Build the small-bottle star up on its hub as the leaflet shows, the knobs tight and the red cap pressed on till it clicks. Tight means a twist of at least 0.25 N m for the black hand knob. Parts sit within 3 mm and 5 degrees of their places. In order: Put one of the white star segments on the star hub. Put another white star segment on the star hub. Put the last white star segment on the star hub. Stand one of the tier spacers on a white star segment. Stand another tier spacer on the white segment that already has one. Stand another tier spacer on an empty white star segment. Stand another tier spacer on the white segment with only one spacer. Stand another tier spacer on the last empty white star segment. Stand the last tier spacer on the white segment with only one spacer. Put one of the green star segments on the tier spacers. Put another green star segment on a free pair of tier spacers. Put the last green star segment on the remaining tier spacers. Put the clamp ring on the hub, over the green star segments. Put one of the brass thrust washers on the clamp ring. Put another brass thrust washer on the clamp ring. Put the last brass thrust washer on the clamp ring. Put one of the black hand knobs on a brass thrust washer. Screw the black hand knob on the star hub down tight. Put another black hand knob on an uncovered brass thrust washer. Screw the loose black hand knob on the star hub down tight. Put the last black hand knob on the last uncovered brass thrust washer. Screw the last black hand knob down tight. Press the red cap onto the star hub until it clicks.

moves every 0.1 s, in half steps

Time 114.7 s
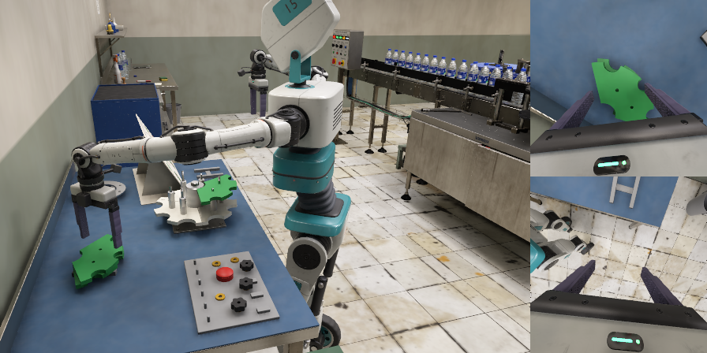C522 R493611717500600500463500593108e562569735 L382658511501600500591500458120e455578498

hold
L500502500500500500500
hold
hold
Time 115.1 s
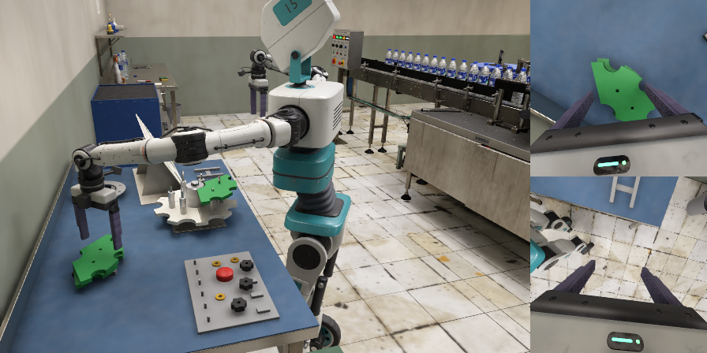C522 R493611717500600500463500593108e562569736 L382659511500600500591500458120e455579498

hold
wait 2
L500514500
L500526502
L500530502
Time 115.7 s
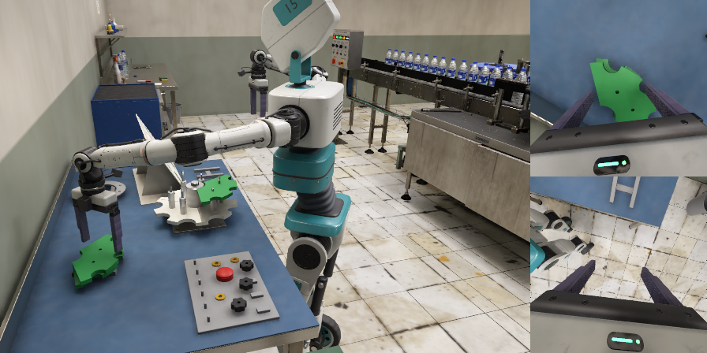C522 R493611717500600500463500593108e562569736 L382661512500600500591500458120e454580498

L500526500
L500518498
L500510500500500500460
L500506500500500500460
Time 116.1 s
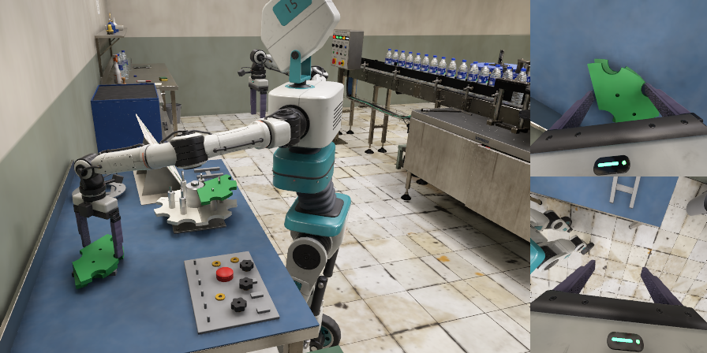C522 R493611717500600500463500593108e562569736 L382666512500600500590500457120e454581499

L500502500500500500460
L500500500500500500460
L500500500500500500490
L500500500500500500490
L500500500500500500490
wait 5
L500482500
